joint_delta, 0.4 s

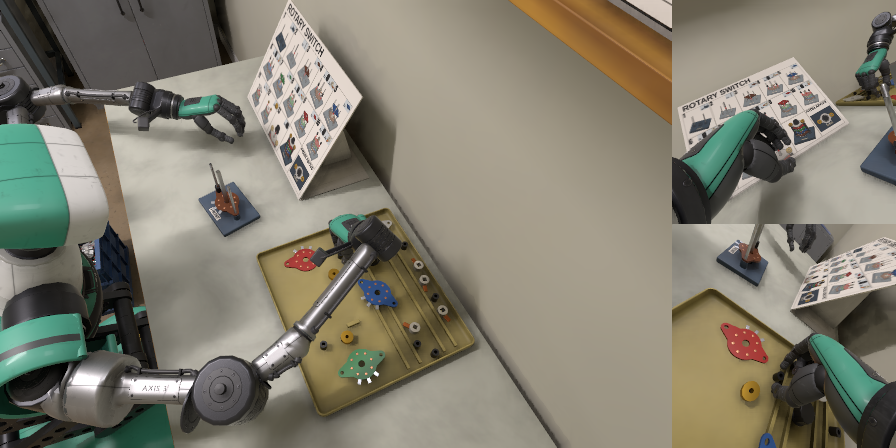R joints 121 37 -82 61 121 -84 -60, 672 -164 21, 0 0 -100, 6 100 0, 14, tips 15 27 125, 15 67 125, 6 44 74, -10 40 66, -21 39 59. L joints 110 97 -77 134 74 -20 35, 569 224 78, 50 -43 -75, -75 22 -63, 20, tips 15 -30 124, 21 -64 125, 4 -65 125, -12 -65 122, -27 -67 109. Torso joints 52. Base. Camera 432 -577 806, 27 51 -82, 89 -45 2

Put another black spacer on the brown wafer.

R499501500501500500500493t500506500i500496500m500499500r500500500l500500500 L500500500500500500500501t500500500i500500500m500500500r500500500 B500500500
